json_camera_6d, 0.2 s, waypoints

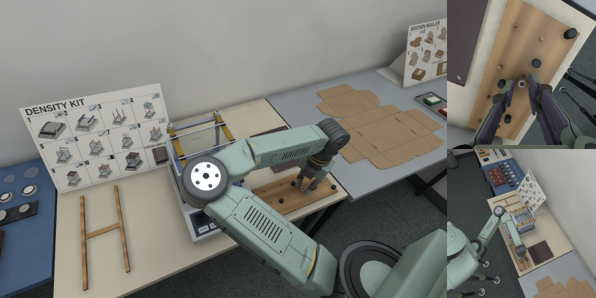R 278 124 792, -1 65 76, 74 52 -44, 26. Base. Camera 1542, 1 -65 -76
{"arm": {"position": [0.278, 0.124, 0.792], "rotation": [0.678, -0.550, 0.488, 0.735, 0.519, -0.436], "gripper": 0.026}, "base": [0.000, 0.000, 0.000]}

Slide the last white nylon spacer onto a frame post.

{"arm": {"position": [0.277, 0.131, 0.800], "rotation": [0.679, -0.550, 0.486, 0.734, 0.521, -0.436], "gripper": 0.026}, "base": [0.000, 0.000, 0.000]}
